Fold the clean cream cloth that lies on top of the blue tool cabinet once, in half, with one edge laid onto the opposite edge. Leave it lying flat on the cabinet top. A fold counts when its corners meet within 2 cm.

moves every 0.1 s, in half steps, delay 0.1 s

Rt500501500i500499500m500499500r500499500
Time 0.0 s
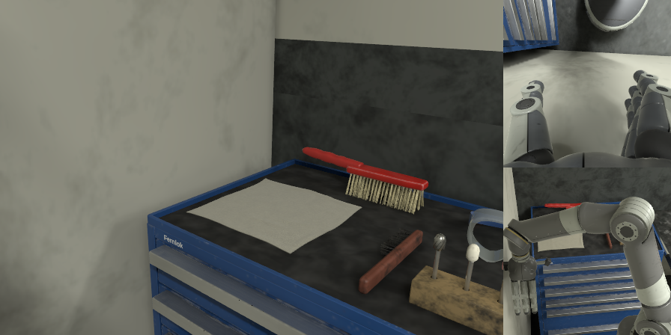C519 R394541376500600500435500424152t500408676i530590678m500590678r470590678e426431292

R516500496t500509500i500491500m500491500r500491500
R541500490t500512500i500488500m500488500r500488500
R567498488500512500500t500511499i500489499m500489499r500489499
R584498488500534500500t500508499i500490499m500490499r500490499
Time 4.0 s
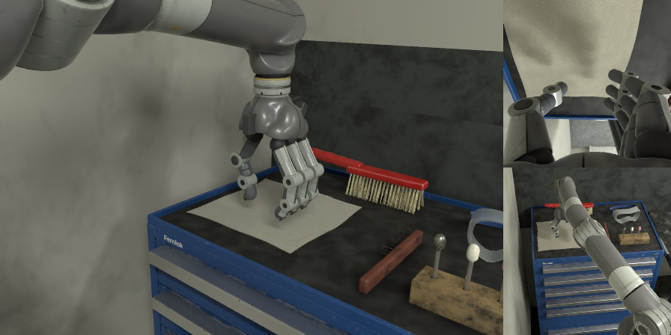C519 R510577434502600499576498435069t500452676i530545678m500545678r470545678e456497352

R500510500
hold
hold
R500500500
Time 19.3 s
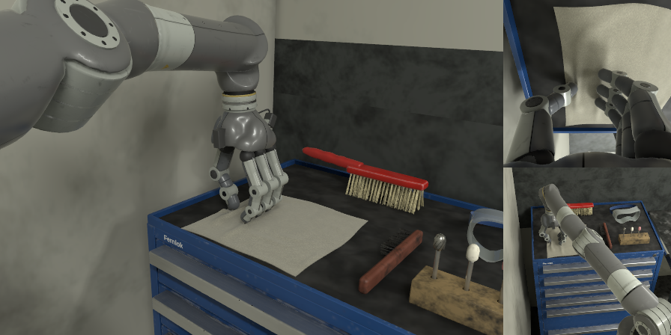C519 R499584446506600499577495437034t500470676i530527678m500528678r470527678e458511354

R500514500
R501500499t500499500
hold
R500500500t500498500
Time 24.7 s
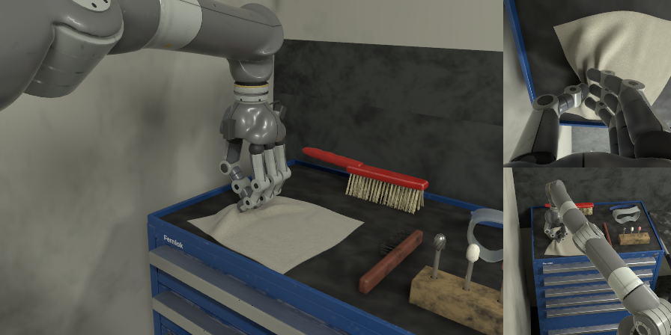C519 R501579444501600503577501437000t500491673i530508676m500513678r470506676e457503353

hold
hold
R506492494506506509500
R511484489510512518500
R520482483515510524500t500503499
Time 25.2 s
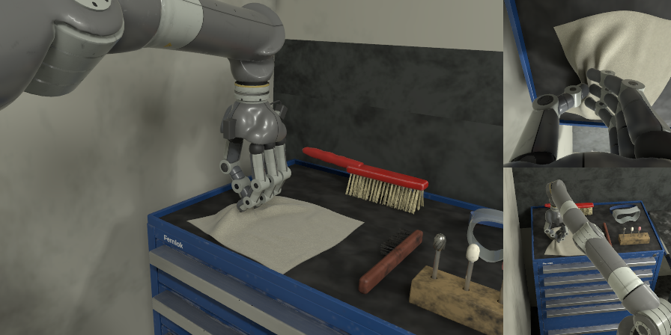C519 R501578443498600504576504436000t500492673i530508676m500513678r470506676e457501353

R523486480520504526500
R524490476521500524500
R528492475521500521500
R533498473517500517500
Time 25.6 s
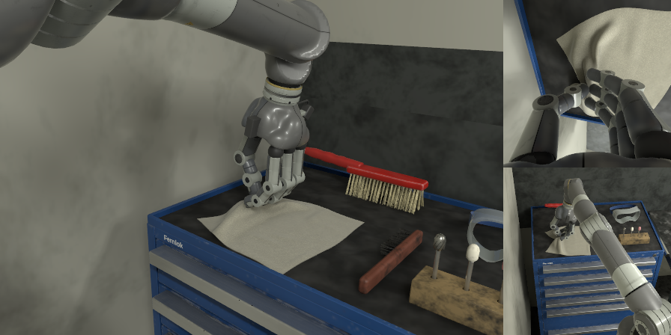C519 R506575440481597518571526434000t500492673i530508676m500513678r470506676e462491348

R533502471511500511500
R531506472
R530508473499500499500
R527514476492500491500
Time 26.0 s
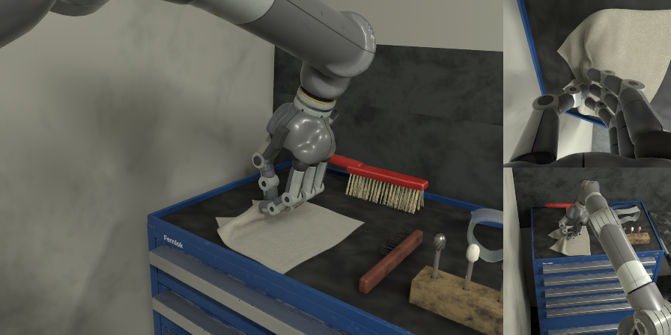C519 R513575434472592527568538437000t500492673i530508676m500513678r470506676e468485344

R526516478486500486500
R518516485485500484500
R516514487485500484500
R507508493490500490500
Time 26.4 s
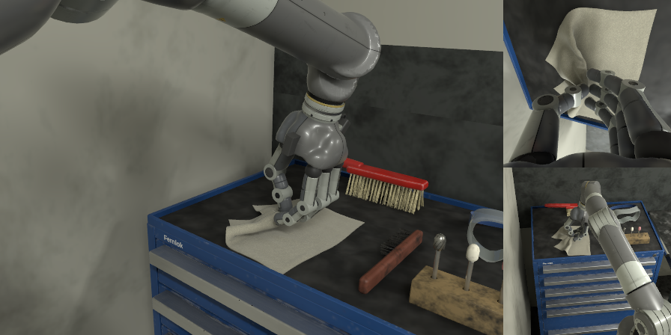C519 R518579429480596519571527435000t500492673i530508676m500513678r470506676e467487345

R503502497
hold
hold
hold
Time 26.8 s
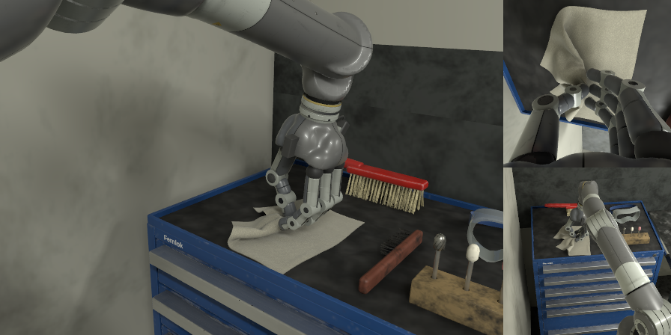C519 R520580428485598514572521434000t500492673i530508676m500513678r470506676e466489346

hold
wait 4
R500506497494500494500t500504499i500499500m500494498r500499500
R501512496489500489500t500505498i500498500m500493498r500499499
R500510497489500486500t500502499i500501500m500495498r500501500
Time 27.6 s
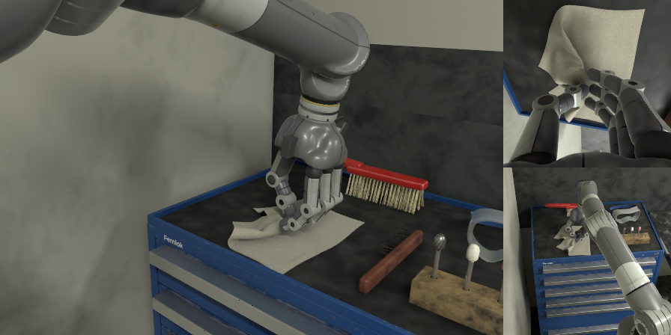C519 R520581427487598512572517433000t500492673i530507676m500513678r470506676e466489347

R500504500490500487500t500495501i500505501m500499499r500506501
R501498499490500490500t500489503i500511502m500504500r500511502
R500496500490500490500t500488503m500505500r500510502
R501494499493500493500t500492502
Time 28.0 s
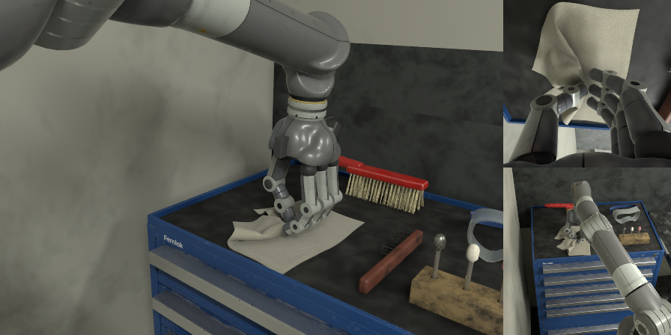C519 R520581427496600504573506432005t500486675i530514678m500515678r470513677e462492349

R500488497496500496500m500502500
R501478499496500496500
R499468501t500496500i500504500m500503500r500504500
R489466503497508497500t500490500i500510500m500510500r500511500
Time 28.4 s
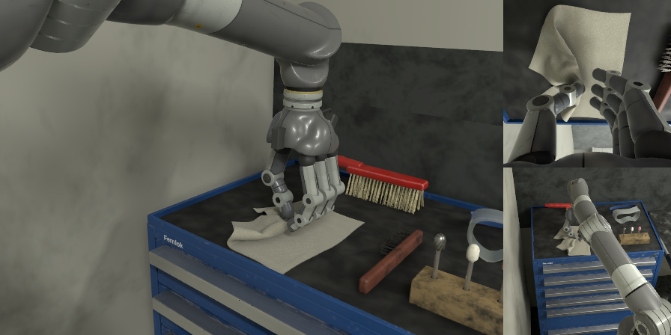C519 R520578427500600500573500432014t500481676i530518678m500518678r470517678e461493349

R480464503497516497500t500490500
R469462503499522499500
R462462504497526500500
R455470505496528499500
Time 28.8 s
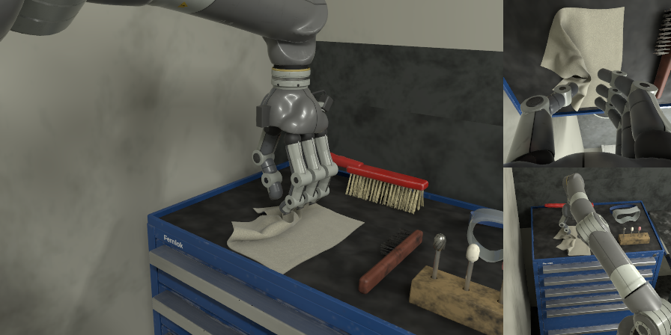C519 R515570428501600499563499423033t500471676i530527678m500527678r470527678e457489349

R449478508497528497500
R449486505499526499500
R453490504497522500500
R460496503497520500500
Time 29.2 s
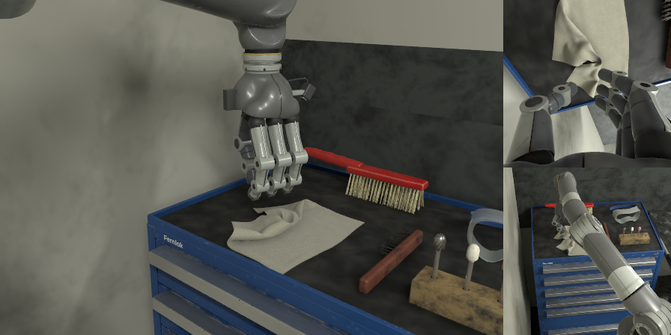C519 R505565429502600497546497411034t500470676i530527678m500527678r470528678e449486350

R466498505497516500500
R480498503499508499500
R494500500500502500500
hold
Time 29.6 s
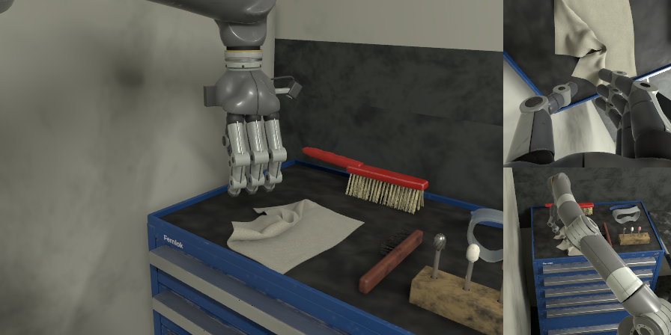C519 R499565430502600496538495407034t500470676i530527678m500527678r470528678e444486350

R501500499
R501500499t500496500i500504500m500504500r500504500
R510504499500494500500t500488500i500512500m500512500r500512500
R521508502501486501500t500482500i500519500m500518500r500518500
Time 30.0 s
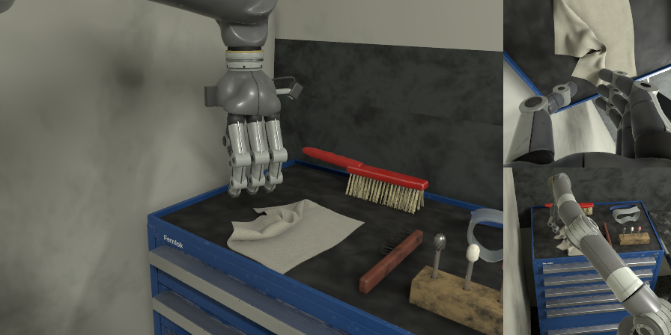C519 R499565429502600496538495408038t500468676i530529678m500529678r470530678e444486350

R531514503501482501500i500515500m500515500
R534516503504478501500
R533520502504478501500
R531522500503478503500
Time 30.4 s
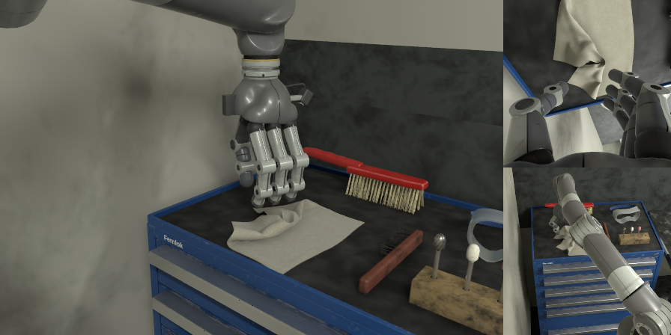C519 R506568430501600498551497414069t500453676i530546678m500546678r470546678e449488350

R527528502503478503500
R521532502504478501500
R513530501504480501500
R511528500503482500500
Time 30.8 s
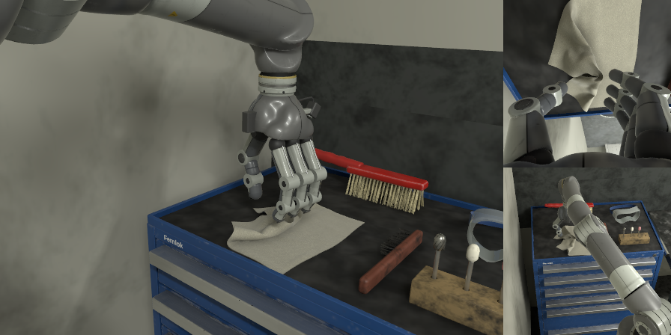C519 R511575430500600500565500424071t500452676i530546678m500546678r470546678e455491350

R508526500501484501500
R506524500501488501500
R503520500503494500500
R500518500
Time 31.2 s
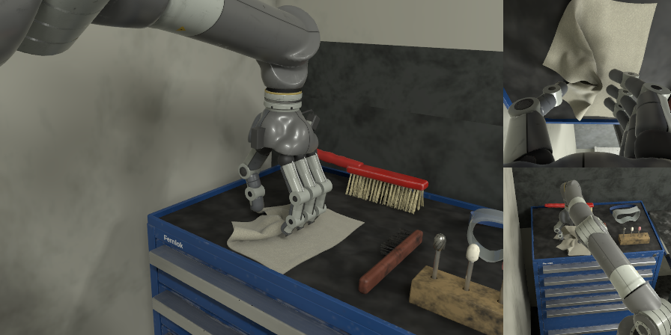C519 R513580431499600501573501432071t500452676i530546678m500546678r470546678e457493351

R499514499500500500500
R500510500t500503500i500497500m500497500r500497500
R503502497i500498500m500498500r500498500
R506498494501500501500t500503500i500497500m500497500r500497500
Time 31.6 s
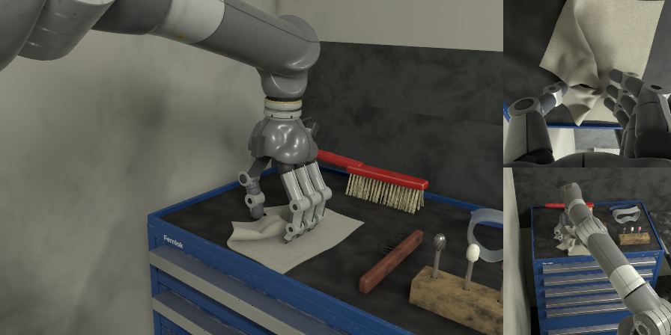C519 R513583431499600501573502432069t500453676i530545678m500545678r470545678e457494351

R506498494503500503500t500501500i500499500m500499500r500499500
R506498494t500504499i500497499m500498499r500498499
R506498494501500501500t500504500i500496500m500497500r500496500
R506500494501500501500t500505500i500495500m500491500r500491500
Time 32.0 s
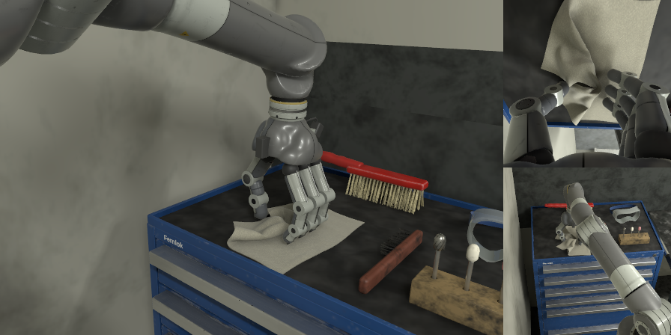C519 R514583429497600502573504432064t500456676i530543678m500543678r470543678e458493350

R506500494t500505500i500495500m500495500r500495500
R506500494499500499500t500508500i500492500m500493500r500495500
R504500496497500497500t500505500i500495500m500495500r500495500
R503502494497500497500t500508500i500492500m500492500r500491500
